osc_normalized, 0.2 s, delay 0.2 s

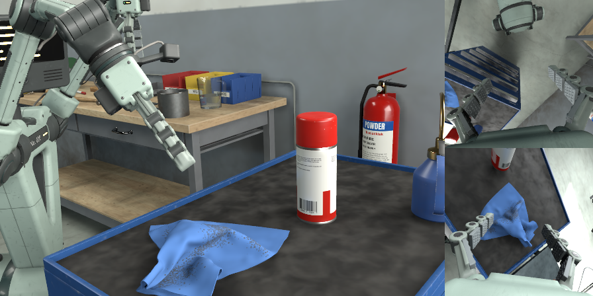R 538 -572 136, 52 -20 -83, 8 -96 28, 104. L 406 -36 245, 0 0 -100, 0 100 0, 116. Camera 576 -1196 331, 3 96 -27, 100 -4 -6

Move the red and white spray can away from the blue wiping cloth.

[0.061, 0.120, 0.017, 0.047, -0.168, -0.131, -0.79, 0.000, 0.000, 0.000, 0.000, 0.000, 0.000, -1.00]
